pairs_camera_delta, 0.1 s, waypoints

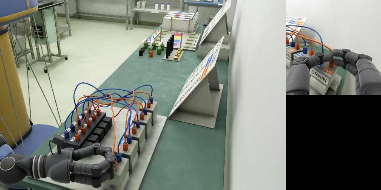R -77 177 699, 99 -6 14, 15 36 -92, 0, tips 0 -12 159, 15 6 159, -15 12 160. Camera 622, 2 -87 -49

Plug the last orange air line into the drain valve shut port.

position x=+0 y=+4 z=+2 rotation rx=+0.4 ry=-0.2 rz=+0.4 grip=+1 thumb thumb_x=+0 thumb_y=+3 thumb_z=-2 index index_x=+0 index_y=-1 index_z=-1 middle middle_x=+0 middle_y=-4 middle_z=-2
